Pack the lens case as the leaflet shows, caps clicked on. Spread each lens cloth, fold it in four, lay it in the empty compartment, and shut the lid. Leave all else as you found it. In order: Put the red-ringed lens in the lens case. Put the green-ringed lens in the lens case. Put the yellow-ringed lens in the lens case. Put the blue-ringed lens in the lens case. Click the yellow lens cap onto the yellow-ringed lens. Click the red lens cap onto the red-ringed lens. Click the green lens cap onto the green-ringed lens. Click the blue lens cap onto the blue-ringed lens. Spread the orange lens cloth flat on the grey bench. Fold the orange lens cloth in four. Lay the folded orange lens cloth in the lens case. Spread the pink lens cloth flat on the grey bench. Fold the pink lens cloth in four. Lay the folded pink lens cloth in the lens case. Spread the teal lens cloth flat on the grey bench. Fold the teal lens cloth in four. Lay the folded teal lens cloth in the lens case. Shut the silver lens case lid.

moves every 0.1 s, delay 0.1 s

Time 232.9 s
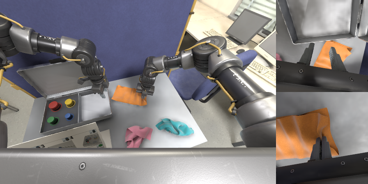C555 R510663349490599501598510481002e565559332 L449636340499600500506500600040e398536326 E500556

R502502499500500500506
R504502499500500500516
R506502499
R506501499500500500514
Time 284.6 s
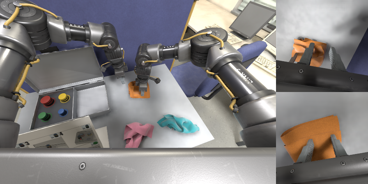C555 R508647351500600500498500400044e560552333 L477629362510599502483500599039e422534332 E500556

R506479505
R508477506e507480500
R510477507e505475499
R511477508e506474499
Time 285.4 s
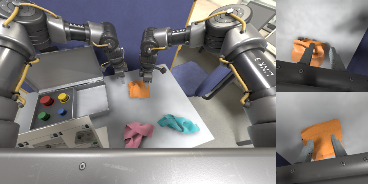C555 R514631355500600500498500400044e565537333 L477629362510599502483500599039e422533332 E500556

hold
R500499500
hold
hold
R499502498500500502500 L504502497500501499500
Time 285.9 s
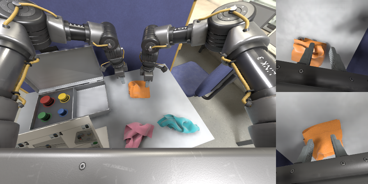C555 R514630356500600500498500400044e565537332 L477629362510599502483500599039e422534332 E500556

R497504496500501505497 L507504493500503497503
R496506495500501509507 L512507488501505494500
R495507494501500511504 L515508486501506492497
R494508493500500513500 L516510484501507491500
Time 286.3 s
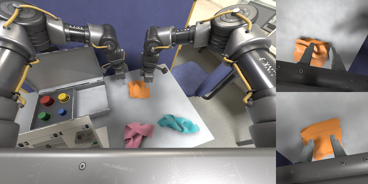C555 R513631355494600500497500400041e569539332 L479630359514599502487500599039e420535332 E500556

R494508492500500513505 L517511484500507491496
R494509492500500513500 L517511484501507490506
R494509492501500513500 L516511484501507491500
R494511494500500511500 L513513487501506492500
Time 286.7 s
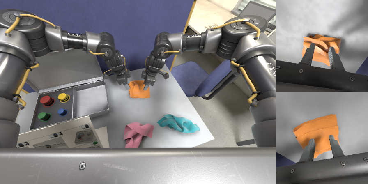C555 R511635352478597500497500400036e580545332 L486634353526597501496500600035e416541332 E500556

R494513495500500508500 L512515490500504494500
R494518497500500505500 L508519494e502513501
R495521499500500502503 L505520497500501499500e506512502
R496518501 L503517499
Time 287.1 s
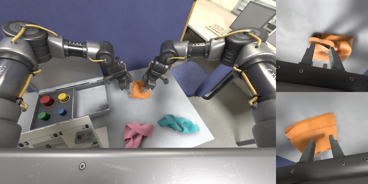C555 R509641350466594501497500400036e586554330 L490641349534594500502500600035e415548332 E500556

R497512500 L502511500
R499507500 L500507501
R500505499500500500495 L500506500500500500497
R500504500 L500505500
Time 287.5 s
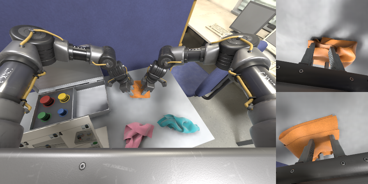C555 R508645350466594501497500400039e585556331 L491645349534594500502500600035e416550332 E500556

R500503500
R502502500 L499502500500500500496
R504501499 L499501500500500500509
R506501500
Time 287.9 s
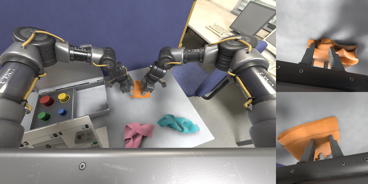C555 R508646350466594501497500400034e585557331 L491646349534594500502500600035e416551332 E500556

R508501500 L500501500
R509501500
R510501499
R510501499
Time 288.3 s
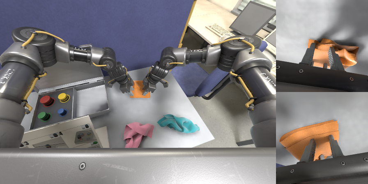C555 R511646350466594501497500400034e588557330 L491646349534594500502500600034e416551332 E500556

R510501500
R509500500
R508500500e505495499
R506501500
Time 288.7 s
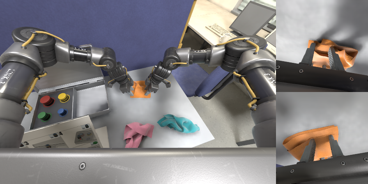C555 R514646350466594501497500400034e591556329 L491646349534594499502500600034e416551332 E500556

R504501500
R502501500
hold
hold
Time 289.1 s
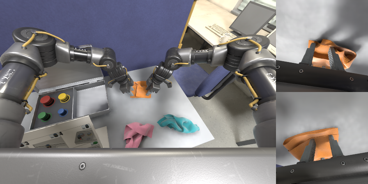C555 R516647350466594501497500400034e592556329 L491647349534594499502500600034e416551332 E500556

R502500500
R503500500
R505500500
R505500500
R506500500
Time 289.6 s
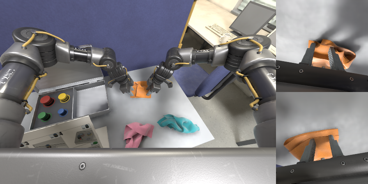C555 R517647350466594501497500400034e593556328 L491647349534594499502500600034e416551332 E500556

R506500500
R506500500
R506500500
R505500500
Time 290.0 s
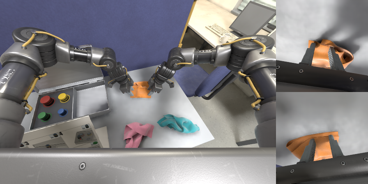C555 R519647350466594501497500400034e595555328 L491647349534594499502500600034e416551332 E500556

R503499500 L500499500
R501495500 L500494500
R500490501500500500504 L500489501500500500505
R499485505 L500485505
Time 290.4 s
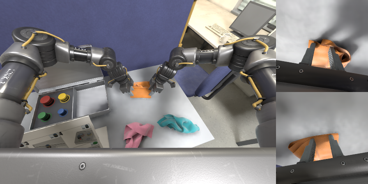C555 R520646350466594501497500400034e596554327 L491645349534594499502500600034e416550332 E500556

R498483510500500499504 L500484510500500502500
R498483514500500497500 L500483516500500503500
R498484517500500495504 L500483519500500505506
R498485521500500494500 L498485523500500506500
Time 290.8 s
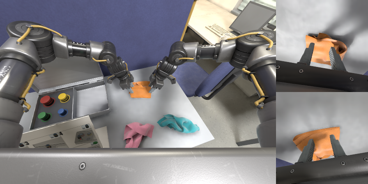C555 R520640353467595501497500400041e594551328 L491640353532595500502500600039e417546332 E500556

R497486523500500493504 L499486524500500506503
R498488523500500494500 L499489524500500506500
R498490520500500495500 L499490521500500505500
R498492515500500496500 L499493516500500504500
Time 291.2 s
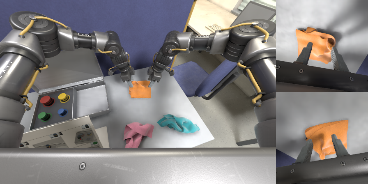C555 R519635361475597500497500400049e585545331 L491635361525597499502500600048e425541333 E500556

R498494510500500497500 L499494512501500503500
R499497505
R500499503501500499504 L500499502501500501505
L500500500500500500500
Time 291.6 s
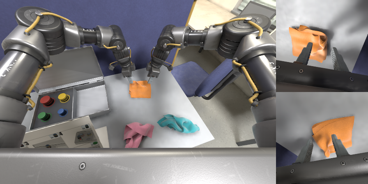C555 R519632366479598500497500400049e580543332 L490632366521598500503500600048e430539333 E500556

R500500500
R500500499500500500497 L500500500500500500497
hold
hold
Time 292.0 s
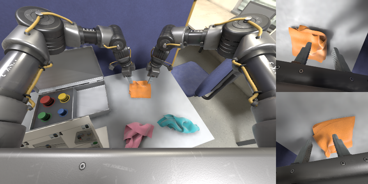C555 R519632366479598501497500400053e580543332 L490632367520598500503500600053e430539333 E500556

hold
hold
R497502500500499501494 L499502497500500499494e496499500
R494505501500497502483 L499505493501500498483e491500499
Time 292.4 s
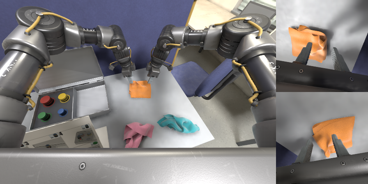C555 R519632366479598501497500400044e580543332 L490632366520598500503500600045e429539333 E500556

R490510501500495503500e494507501 L498509489501499497500
R487514501499494504493e492509502 L497513486502500496493
R487514501499494504500 L498514488502500496500
R489517499500495504500 L499518489501500496500
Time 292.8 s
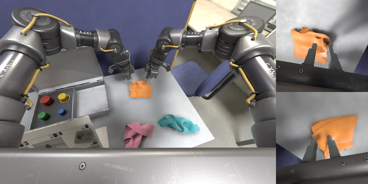C555 R515635366476597499503500400026e578545332 L490635363524597502502498600026e425540333 E500556

R494518500 L502518494
R498519500 L503520497500500499500
R499516500 L504516500
R499510500500499500500 L503511500
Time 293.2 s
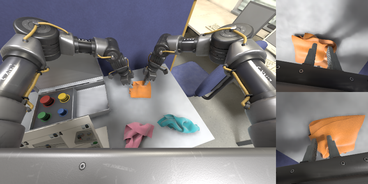C555 R512643366473596498507500400026e576551332 L490643360527596502502497600026e423547333 E500556

R499507500 L502507500
R500504499 L502505499
R500504499 L502504499
R501503500 L501503500500500500497
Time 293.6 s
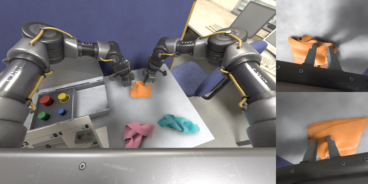C555 R512646366473596497508500400026e575552332 L491646360527596503502497600026e424549333 E500556

R502502500 L500502500500500500496
R504501500 L499501500500500500490
R505501500 L500500500500500500503
R506500501
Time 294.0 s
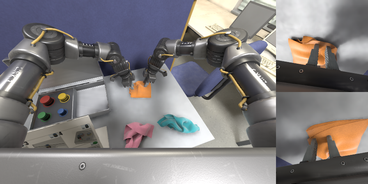C555 R513646366473596498508500400026e576553332 L491646360527596503502497600016e424549333 E500556

R507500501
R509500501
R509500501
R509500501
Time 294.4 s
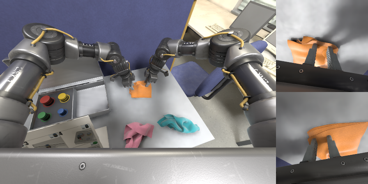C555 R515646366473596497508500400026e578553332 L491646360527596503502497600025e424549333 E500556

R507501501
R506501500
R505500500
R504500500
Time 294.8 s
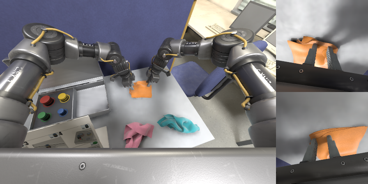C555 R519646367473596497508500400026e580553332 L491646360527596503502497600025e424549333 E500556

hold
hold
R501500500
hold
hold
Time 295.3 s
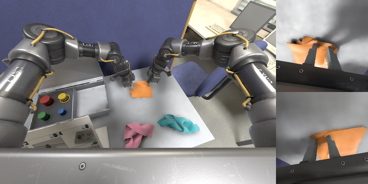C555 R519646367473596497508500400026e581552332 L491646360527596503502497600025e424549333 E500556

hold
R500496500500500500505 L500496500500500500505
R499492500 L500492501
R498488501500500501500 L500488502500499501500
R497486502498499504503 L500487503498498501503
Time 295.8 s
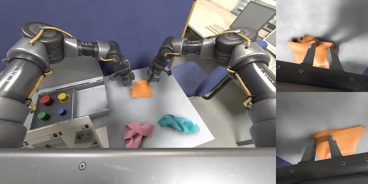C555 R519645367473596497508500400031e581552331 L491644360527596503502497600030e424548333 E500556

R496489505496498509500 L502490506496494502500
R494493507494497514500 L502495509494491503503
R493499507493496516500 L502499511493489503500
R493501508493496516503 L501502511493490503500
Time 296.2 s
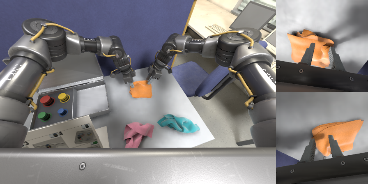C555 R517641369458590490512494401034e583553331 L492641364524597499491503600036e428546334 E500556

R494505506495497512500 L501507509495492502500
R496509504497498508500 L500511506497495502500
R498511501 L500512503
R499509501 L500509501
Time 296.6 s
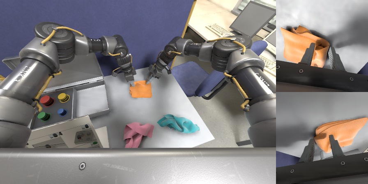C555 R516644371448584484517491402037e582559331 L492645366522598495483508598036e434550334 E500556

R499505500
hold
hold
L500500500
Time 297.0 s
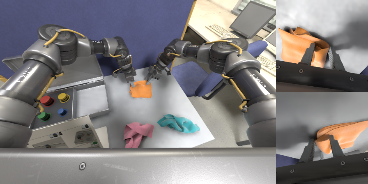C555 R515645371448584484516491402037e581560331 L492646366522598496483508598036e434550334 E500556

hold
L500501500
R499502499 L500502500
R499503499 L500503500
R499503499 L500503500
R500501500500500500492 L500502499500500500492
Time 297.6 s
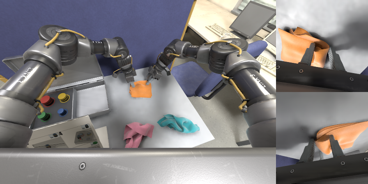C555 R515646371448584484516491402037e581560331 L492647366522598496483508598036e434551334 E500556

R500501498 L500500498
R500500497500500500490 L500500496500500500490
R501500496500500500490 L500500496500500500495
R501500496500500500490 L501500496500500500490
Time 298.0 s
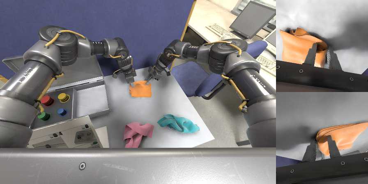C555 R515646370448584484517491402027e581560331 L492647366522598496483508598026e434551334 E500556

R501500496 L501500496
R501500496500500500494 L501500496500500500493
R501500496 L501500496
R500500496500500500497 L500500496500500500493
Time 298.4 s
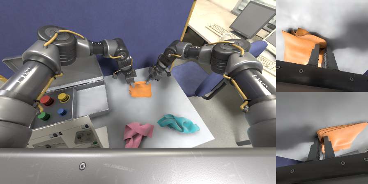C555 R515646369448584484516491402011e584560330 L492647364522598496483508598015e433551334 E500556

R500499497 L500499496
R500499497500500500497
R500499497 L500500498
R500499498 L500500498
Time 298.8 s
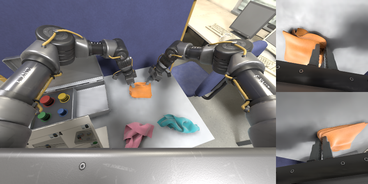C555 R516646367448584484516491402005e585560330 L492646363522598496483508598013e432551334 E500556

hold
hold
R500499500500500500508
R500499500500500500490
L500500500
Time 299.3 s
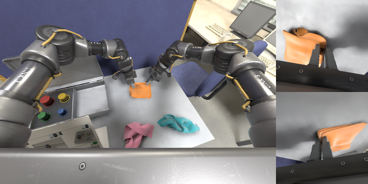C555 R516645367448584484516491402006e585560330 L493646363522598496483508598013e432551334 E500556

hold
hold
R501499500 L500499500
hold
R500499500 L500499500
